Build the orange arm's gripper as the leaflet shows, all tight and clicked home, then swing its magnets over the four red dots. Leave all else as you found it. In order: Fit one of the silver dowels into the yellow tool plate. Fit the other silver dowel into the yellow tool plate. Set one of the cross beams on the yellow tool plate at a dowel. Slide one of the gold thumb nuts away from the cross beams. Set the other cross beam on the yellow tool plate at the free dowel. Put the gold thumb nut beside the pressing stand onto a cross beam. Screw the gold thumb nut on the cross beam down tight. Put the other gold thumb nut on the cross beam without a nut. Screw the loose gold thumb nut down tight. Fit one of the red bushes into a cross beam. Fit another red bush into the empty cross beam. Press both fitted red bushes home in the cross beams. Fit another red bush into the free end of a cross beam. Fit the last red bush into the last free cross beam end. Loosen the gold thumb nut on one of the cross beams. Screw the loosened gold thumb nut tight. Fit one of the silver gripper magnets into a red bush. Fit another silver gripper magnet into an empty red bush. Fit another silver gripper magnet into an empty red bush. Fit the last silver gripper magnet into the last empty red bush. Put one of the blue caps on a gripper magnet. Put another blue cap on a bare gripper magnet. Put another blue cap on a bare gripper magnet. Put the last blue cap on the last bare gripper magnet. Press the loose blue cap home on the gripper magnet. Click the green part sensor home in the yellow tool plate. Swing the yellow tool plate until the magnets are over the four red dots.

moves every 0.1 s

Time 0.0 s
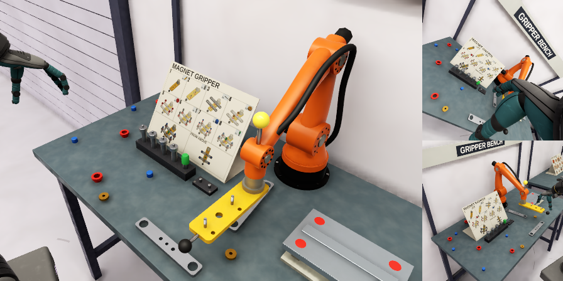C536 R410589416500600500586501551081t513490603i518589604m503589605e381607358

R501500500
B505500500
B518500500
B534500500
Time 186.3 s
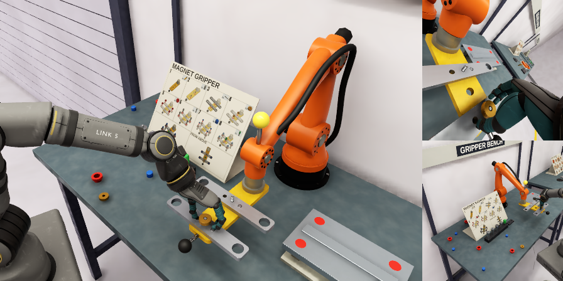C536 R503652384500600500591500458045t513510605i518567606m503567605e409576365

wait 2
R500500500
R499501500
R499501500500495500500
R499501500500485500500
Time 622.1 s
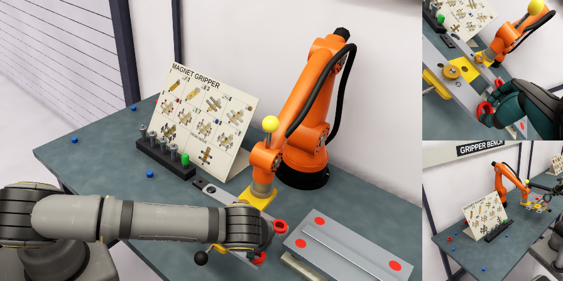C536 R530651361500600499561501579025t513521605i518558606m503558605e440594335

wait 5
R500496500t500499500i500501500m500501500
R500492501t499495500i500505500m500505500
R502489504t499490500i500510500m500510500
R505490508t500489500i500510500m500510500
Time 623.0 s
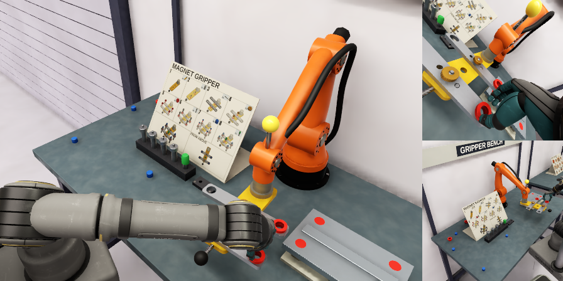C536 R530649361500600499561501579032t513517605i518562606m503562605e440593335

R510493514t500492500
R514497519
R517499521
R518500523500501500500
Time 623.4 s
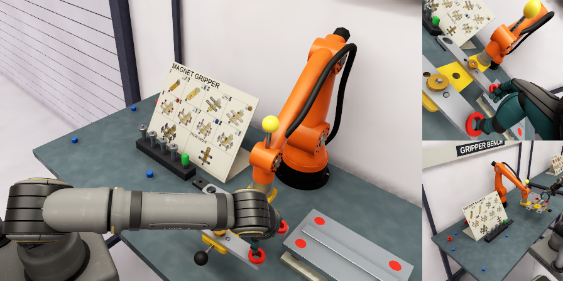C536 R533648367499600499561501579047t513510605i518569606m503569605e443594337

R519500524
R519500525
R519500525
R518500524
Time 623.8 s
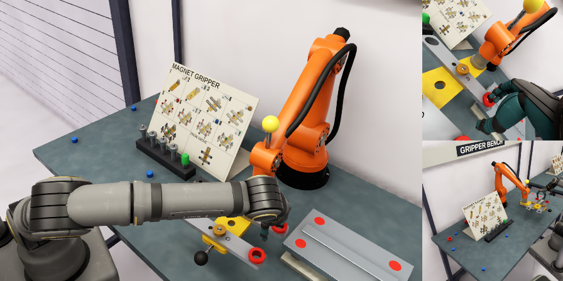C536 R540648375499600499562501579047t513509605i518569606m503569605e450596341

R516500521
R512501516
R507503510500501500500
R503504505e502499505
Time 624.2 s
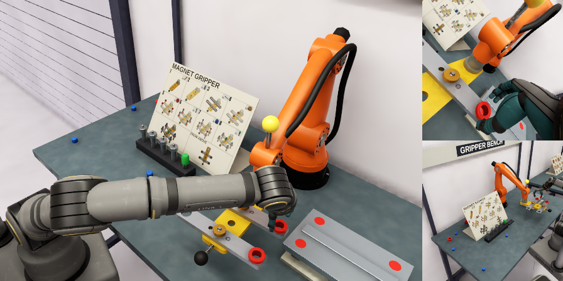C536 R544648381499600499562501578047t513509605i518569606m503569605e455598344

hold
hold
hold
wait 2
R501502500
